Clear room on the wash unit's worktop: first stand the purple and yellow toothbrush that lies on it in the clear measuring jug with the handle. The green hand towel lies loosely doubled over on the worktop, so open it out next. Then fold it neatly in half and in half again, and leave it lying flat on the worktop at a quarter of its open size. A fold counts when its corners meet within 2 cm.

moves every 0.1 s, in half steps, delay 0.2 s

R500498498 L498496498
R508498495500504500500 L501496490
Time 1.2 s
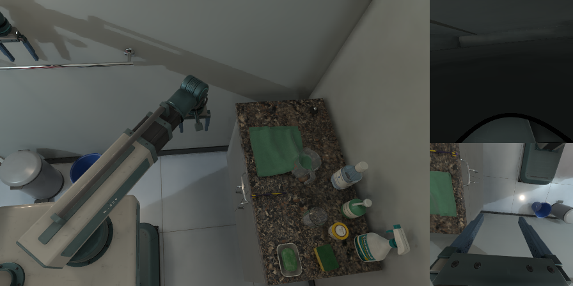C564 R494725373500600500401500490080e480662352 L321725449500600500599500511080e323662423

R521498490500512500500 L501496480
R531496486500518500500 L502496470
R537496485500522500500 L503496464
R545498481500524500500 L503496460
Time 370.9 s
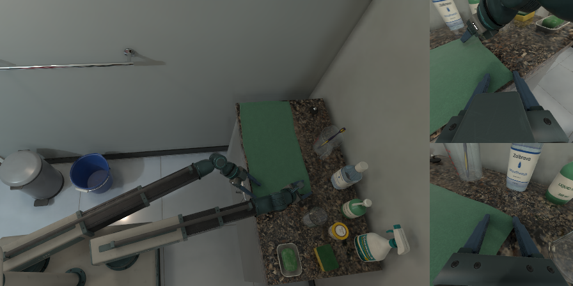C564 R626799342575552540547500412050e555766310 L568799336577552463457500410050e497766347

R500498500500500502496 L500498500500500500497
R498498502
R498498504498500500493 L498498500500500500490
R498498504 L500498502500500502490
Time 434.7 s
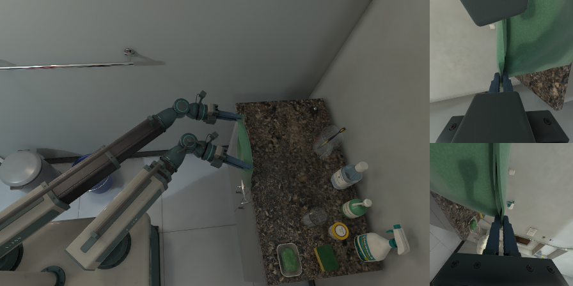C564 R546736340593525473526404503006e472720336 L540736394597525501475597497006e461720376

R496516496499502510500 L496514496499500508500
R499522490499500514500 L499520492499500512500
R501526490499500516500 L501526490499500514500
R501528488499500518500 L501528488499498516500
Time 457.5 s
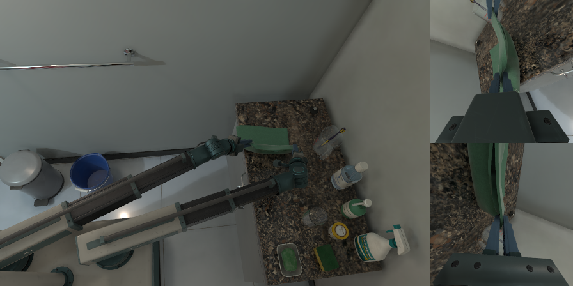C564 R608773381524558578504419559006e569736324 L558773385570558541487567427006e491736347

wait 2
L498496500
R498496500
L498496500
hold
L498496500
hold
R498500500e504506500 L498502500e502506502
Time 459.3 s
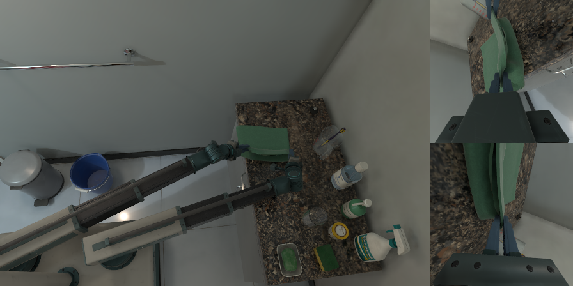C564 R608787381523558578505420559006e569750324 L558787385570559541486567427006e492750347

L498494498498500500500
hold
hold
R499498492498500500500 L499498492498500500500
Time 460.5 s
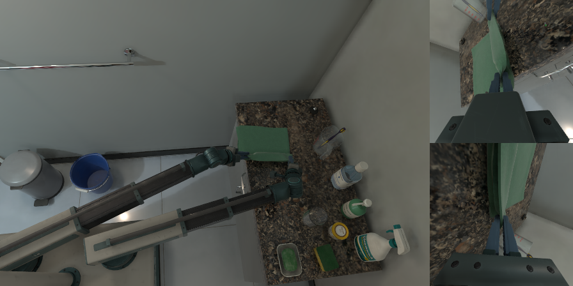C564 R608791373523562575504422562006e569752319 L557792377571562533485559421006e490752344

R496504470494500500500 L498504470488502501500
R498504474494500500500 L498504472490502501500
R500504476494500500500 L498504474490502501500
R499502480496498502500 L500502478492502501500
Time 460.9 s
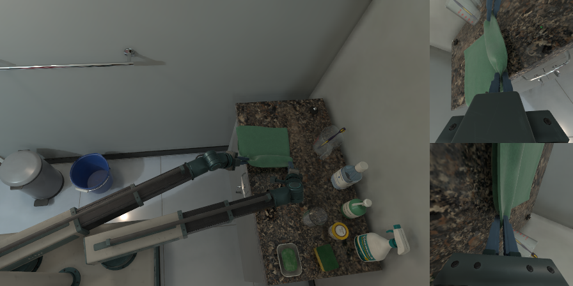C564 R607793367522565573504425566006e569752315 L557793370571565527484553417006e490752342

R497500484496498502500 L499502484494502502500
R499498490 L499500490
hold
hold
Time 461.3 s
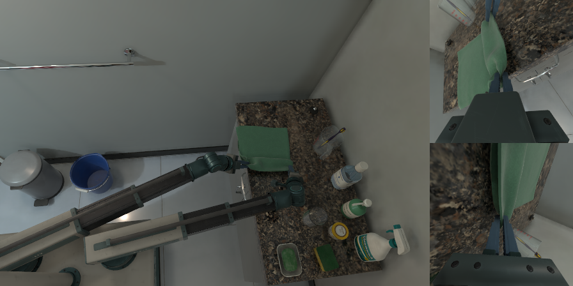C564 R607794363521567572504426567006e570752312 L557795366571567523482548414006e490752340

hold
R498494500500500500513 L498496500500500500515
R498494500500500500524 L498496500500500500524
L496494498
R500494498500500498525 L496494498500500498522
R498490494502500498500 L494492498500502498500
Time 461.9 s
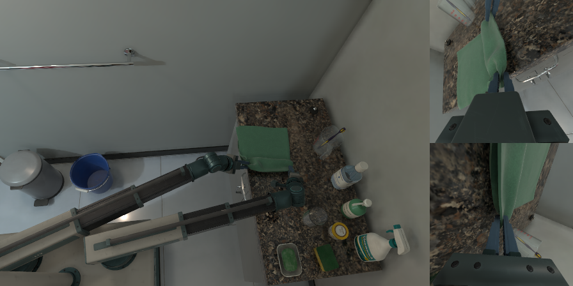C564 R608794363521567572504426567014e570752312 L557795366571567523482548414017e490752340

R495486488506500498500 L490492495502506498500
R493478479510500497500 L483488491504512496500
R492472475512500497500 L479484488506516494500
R492472475512500497500 L475484488508520495500
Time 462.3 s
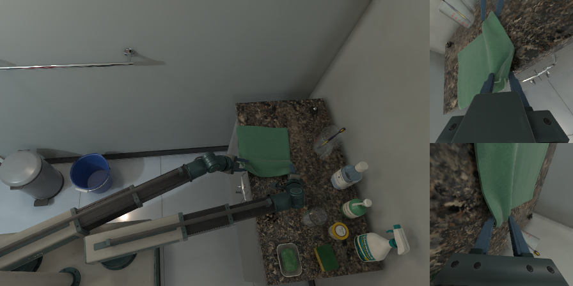C564 R607793361522564574503424565031e569752310 L556794365572566522480550416032e489752340

R491472479512502497505 L475484488510522495505
R495478486510504499500 L477486490510522495500
R498484494508508505500 L480486493510520497500
R500488500511520515500 L486488495512518497500
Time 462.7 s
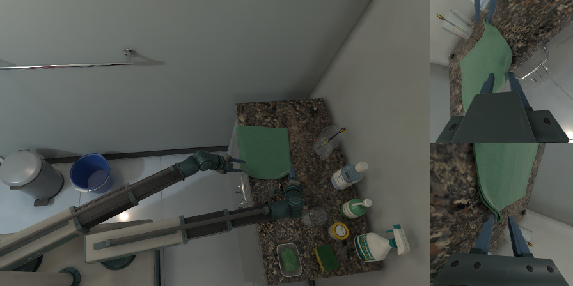C564 R606788356524557579502419558031e566752302 L551791363577562514470556423032e481752341

R498490502512532527509 L488490497514518497504
R498490502517544537500 L488490499518520499500
R500490502521554544505 L490492501520522499505
R500490502525560548500 L490492501520522499500
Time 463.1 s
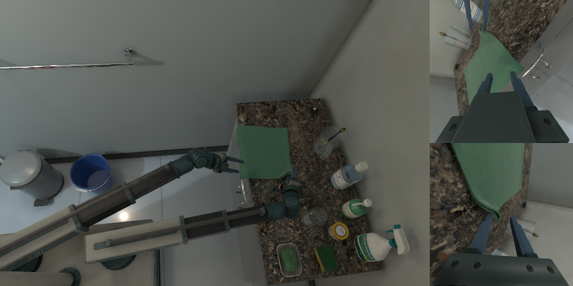C564 R606787356530554578524416549040e563752302 L548790362580559509460564434041e476752343

R500492502529564548504 L492492503522522500504
R498492502529562546500 L492492501522520500500
R498494502529558544503 L494494502522520500504
R500494504527552538500 L496494502520518501500
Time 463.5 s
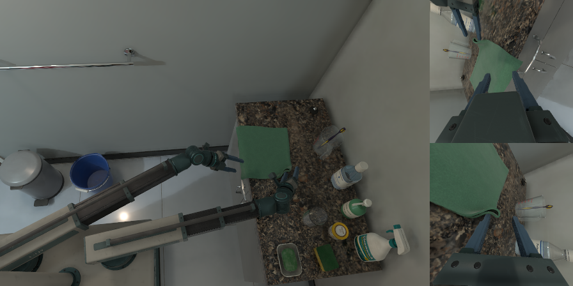C564 R606786357546553571568427511049e554752305 L546789362582557505451574453050e473752346

R500496506526548532504 L498496502518518501503
R498498506526546530500 L498496502516516499500
R495500510526544530500 L498496502516516499504
R497500512526544528500 L498496502514514501500
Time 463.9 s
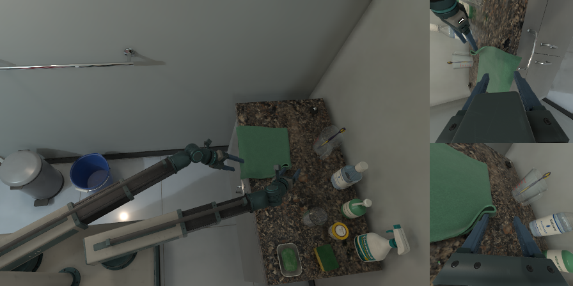C564 R606786358557553562581450468056e547752311 L546788363582558502445579472057e473752348

R495500514524544528505 L498496502514514501500
R495504514524544526500 L498496500514514499500
R495506518524542526503 L498496500512512499505
R495508518522542524500 L498496500512512499500
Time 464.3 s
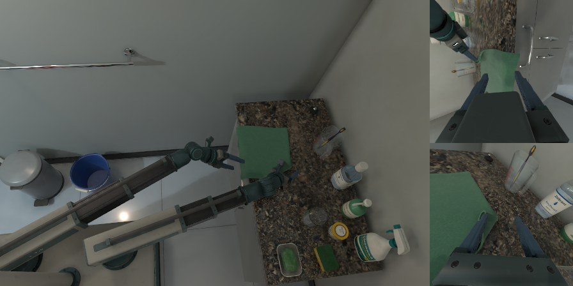C564 R606787361565555552572477435061e542752318 L546788363582557499443581488061e473752350

R495506516520540522500 L498496500512512499500
R495502510515526513500
R498498502
hold
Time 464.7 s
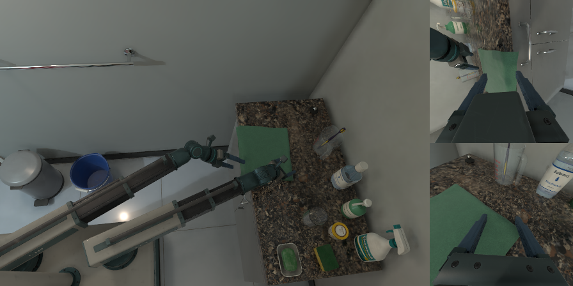C564 R605789365569559541552499414064e539752327 L546788364582557497443582500066e473752351

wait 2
R498496494500496500500
R499494490500492500503
R499494486500488500500
R497496482500488500500
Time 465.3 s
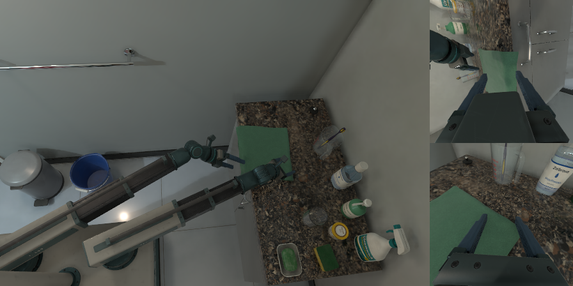C564 R605790364569559541551501414064e539752328 L546788364582557497443582500066e473752351

R499496482500488500500
R499494484500486500497
R499494484500488500500
R499494488500490500500
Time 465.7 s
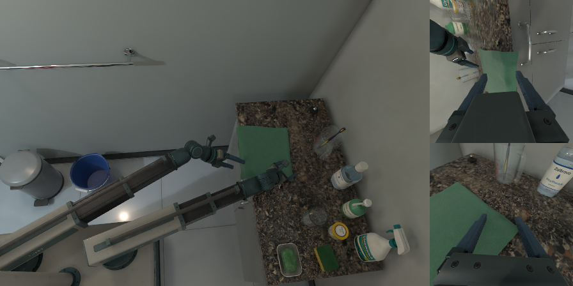C564 R605790361565559547559501419067e541752322 L546788364582557497443582500066e473752351

R499494492
hold
L498496500
hold
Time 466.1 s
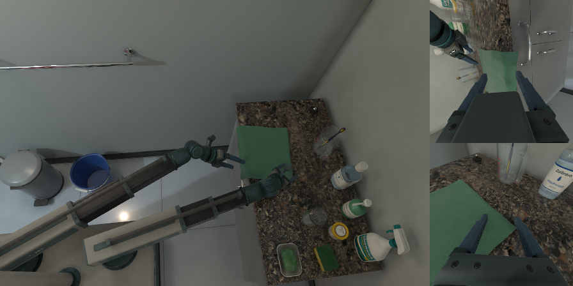C564 R605789359562559552564500423062e543752317 L546788364582557497443582500066e473752351

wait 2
R498500500 L498502500
R498512500e502518500 L498514498e502518500
R498528500e504532500 L498530498e502532500
R500536500e504540500 L498538500e502540500
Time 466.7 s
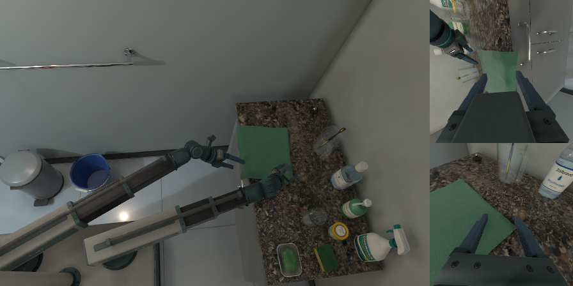C564 R605790359562559552564500423062e543752317 L546789364582557497443582500066e473752351

R500532500e502538498 L498534500e502538500
R498518498e502524498 L498520500e502524500
hold
hold
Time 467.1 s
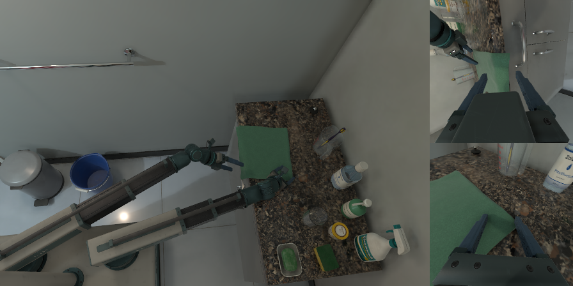C564 R605798359562559552564500423062e543760317 L545797364582557497443582500066e473760351

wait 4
R498496500500500500500
R498496500500500500495
R500498498
R502498496500500500490
R502498496500500500490
R500498496500500500491
